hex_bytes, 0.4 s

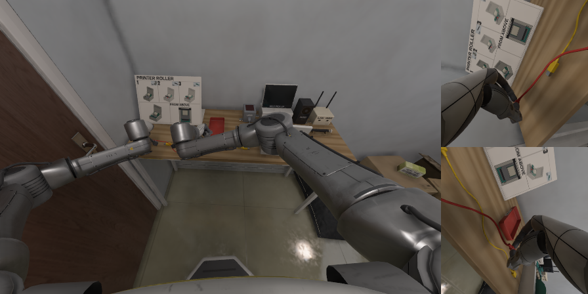R -55 574 550, 55 83 6, -4 -4 100, 0, tips 18 41 122, 19 61 124, 7 49 68, -11 47 61. L -414 582 589, -53 84 13, -16 5 -99, 0, tips 18 -40 122, 19 -61 124, 7 -49 68, -11 -46 61. Base. Head -3 48. Camera 1521, 0 75 67, 100 0 0

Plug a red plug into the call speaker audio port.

65C7AF6736898135D0FFF8008337F18057D67E88008008008008008008818025449018159A9FFF8007CA7F48148367E98008017F4800800800800800800800800
